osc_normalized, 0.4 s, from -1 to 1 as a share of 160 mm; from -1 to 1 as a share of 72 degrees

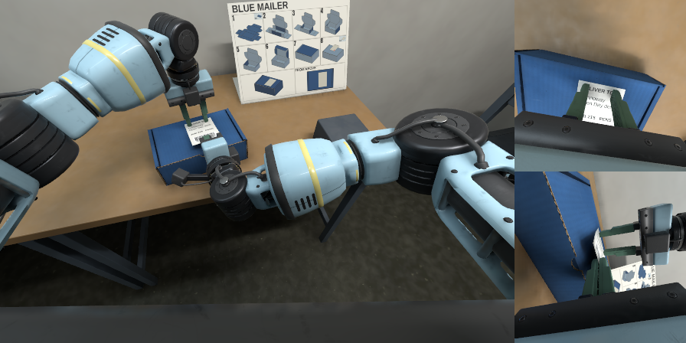R 569 117 946, 90 39 -21, 20 8 98, 0. L 660 160 942, 5 2 -100, 40 -91 0, 36. Base. Head -1 52. Camera 183 -1 1318, 61 -1 -79, -1 -100 0

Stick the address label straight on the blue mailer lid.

[0.000, 0.000, 0.000, 0.000, 0.000, 0.000, 1.00, 0.000, 0.000, -0.070, 0.000, 0.000, 0.000, 0.35, 0.000, 0.000, 0.000, 0.000, 0.000]
